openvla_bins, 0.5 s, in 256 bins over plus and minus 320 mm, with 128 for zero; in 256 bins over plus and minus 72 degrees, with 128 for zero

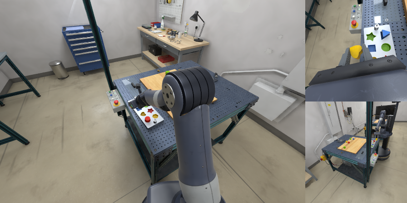R -133 12 786, -51 14 85, 72 -47 51, 36. Base. Head 0 43. Camera 691, 0 -73 -68

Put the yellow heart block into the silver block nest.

128 128 128 128 128 128 0 154 71 148 128 128
